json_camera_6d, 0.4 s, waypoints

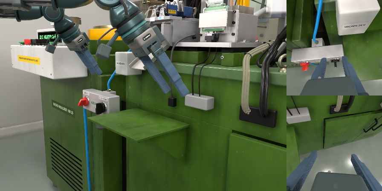R 66 -15 566, 56 79 25, 31 9 -95, 80. L -169 -87 914, 44 74 52, 63 15 -76, 36. Camera 946, 1 -98 -20
{"right": {"position": [0.066, -0.015, 0.566], "rotation": [0.768, -0.609, 0.197, 0.311, 0.085, -0.947], "gripper": 0.080}, "left": {"position": [-0.169, -0.087, 0.914], "rotation": [0.637, -0.660, 0.397, 0.633, 0.155, -0.758], "gripper": 0.036}}

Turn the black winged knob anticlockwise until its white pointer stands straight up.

{"done": true}
